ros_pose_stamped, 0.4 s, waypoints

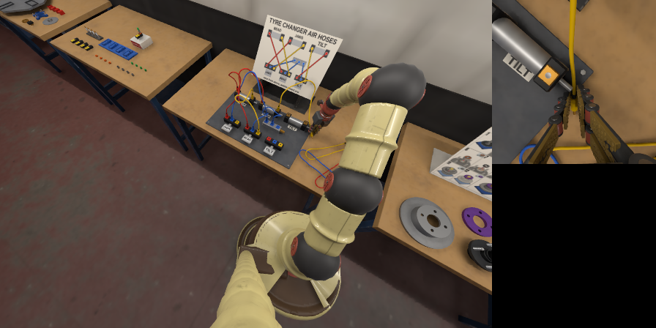R 700 -86 28, 10 4 -99, 37 -93 0, 12. Base. Camera 40 202 858, 41 8 -91, 18 -98 0
pose: {position: {x: 0.7000, y: -0.0858, z: 0.0284}, orientation: {x: -0.981, y: -0.189, z: -0.051, w: 0.011}}
gripper: {position: 0.0117}
base: {forward: 0.0000, left: 0.0000, turn_left: 0.000}

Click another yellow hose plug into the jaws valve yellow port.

pose: {position: {x: 0.6718, y: -0.0791, z: 0.1433}, orientation: {x: -0.981, y: -0.171, z: -0.094, w: 0.009}}
gripper: {position: 0.0000}
base: {forward: 0.0002, left: -0.0001, turn_left: 0.000}
